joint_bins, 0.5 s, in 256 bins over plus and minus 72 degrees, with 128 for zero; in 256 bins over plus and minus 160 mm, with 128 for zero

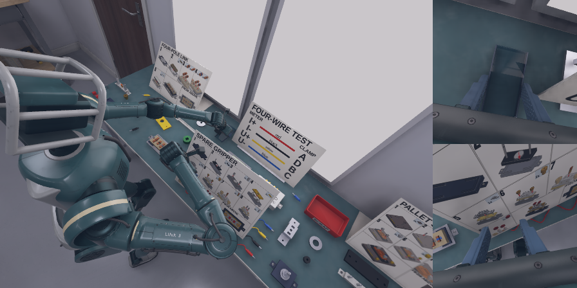R joints 88 40 -81 135 -106 96 89, 362 -106 188, 34 4 -94, 8 -100 -1, 50. L joints 68 5 -72 42 -139 66 58, 689 107 19, 46 12 -88, 28 -96 2, 56. Torso joints 320. Base. Camera 191 -473 953, 35 46 -81, 86 -50 9

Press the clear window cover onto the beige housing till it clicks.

128 128 128 128 128 128 128 115 131 152 131 176 134 149 130 107 128 128 128 128
